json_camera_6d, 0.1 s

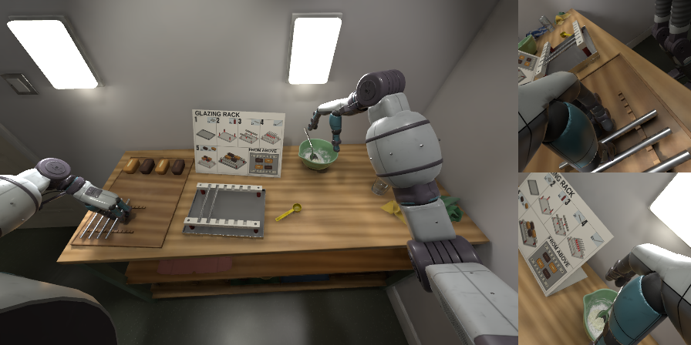R 240 -135 735, 0 68 73, -43 -66 62, 119, tips 21 -14 152, 30 130 154, 6 130 155. L -562 176 788, 0 68 73, -100 -2 2, 17, tips 21 -40 152, 33 -77 154, 9 -77 154. Base. Camera 727, 0 -68 -73
{"right": {"position": [0.240, -0.135, 0.735], "rotation": [-0.905, 0.310, -0.292, -0.426, -0.661, 0.618], "gripper": 0.119, "thumb": [0.021, -0.014, 0.152], "index": [0.030, 0.130, 0.154], "middle": [0.006, 0.130, 0.155]}, "left": {"position": [-0.562, 0.176, 0.788], "rotation": [-0.031, 0.729, -0.683, -1.000, -0.023, 0.021], "gripper": 0.017, "thumb": [0.021, -0.040, 0.152], "index": [0.033, -0.077, 0.154], "middle": [0.009, -0.077, 0.154]}, "base": [0.000, 0.000, 0.000]}

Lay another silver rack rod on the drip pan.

{"right": {"position": [0.240, -0.134, 0.735], "rotation": [-0.905, 0.309, -0.293, -0.426, -0.661, 0.618], "gripper": 0.119, "thumb": [0.021, -0.013, 0.152], "index": [0.030, 0.130, 0.154], "middle": [0.006, 0.130, 0.155]}, "left": {"position": [-0.562, 0.179, 0.791], "rotation": [-0.031, 0.731, -0.682, -1.000, -0.025, 0.019], "gripper": 0.019, "thumb": [0.021, -0.039, 0.153], "index": [0.033, -0.077, 0.154], "middle": [0.009, -0.077, 0.154]}, "base": [0.000, 0.000, 0.000]}
